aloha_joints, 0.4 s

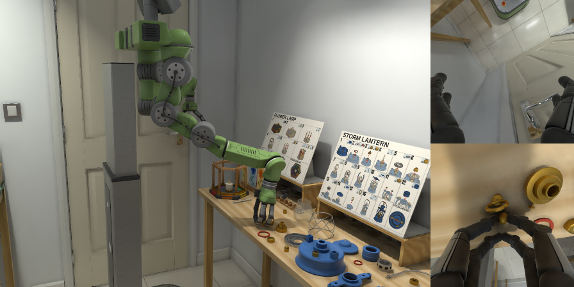R joints 26 -17 67 26 30 -103 109, 387 -356 820, -17 4 -98, -22 -98 0, 11, tips 18 -12 146, 18 15 145, -18 5 146, -18 -6 146. L joints 46 -5 89 27 56 -143 -22, 399 523 1095, 0 0 -100, -85 53 0, 126, tips 18 96 131, 18 -96 133, -18 -97 133, -18 96 132. Torso joints 837. Base. Camera -366 -1543 1431, 41 89 -20, 91 -41 2
[0.799, -0.091, 1.556, 0.465, 0.985, -2.501, -0.377, 1.00, 0.018, 0.096, 0.131, 0.018, -0.096, 0.133, -0.018, -0.097, 0.133, -0.018, 0.096, 0.132, 0.452, -0.303, 1.162, 0.457, 0.519, -1.793, 1.906, 0.09, 0.018, -0.012, 0.146, 0.018, 0.015, 0.145, -0.018, 0.005, 0.146, -0.018, -0.006, 0.146, 0.837, 0.000, 0.000, 0.000]

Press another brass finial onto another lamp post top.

[0.799, -0.092, 1.551, 0.469, 0.982, -2.497, -0.380, 1.00, 0.018, 0.096, 0.131, 0.018, -0.097, 0.132, -0.018, -0.097, 0.132, -0.018, 0.097, 0.132, 0.398, -0.396, 1.319, 0.516, 0.590, -1.960, 1.936, 0.00, 0.018, -0.002, 0.141, 0.018, -0.001, 0.139, -0.018, -0.012, 0.138, -0.018, 0.011, 0.138, 0.839, 0.000, 0.000, 0.000]
